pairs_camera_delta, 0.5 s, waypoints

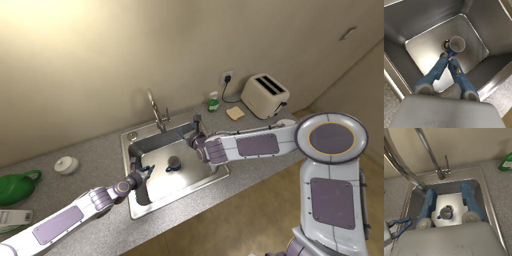R -25 4 556, -44 -41 80, 87 -42 26, 46. L -210 201 624, 27 -15 95, 93 31 -21, 1. Base. Camera 1628, 0 -55 -83

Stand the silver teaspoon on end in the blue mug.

R: position x=+72 y=-20 z=+14 rotation rx=-3.2 ry=-1.9 rz=-5.7 | L: position x=+86 y=-39 z=+76 rotation rx=-21.0 ry=-7.8 rz=+4.6 grip=-1 | base forward=+0 left=+0 turn_left=+0.0
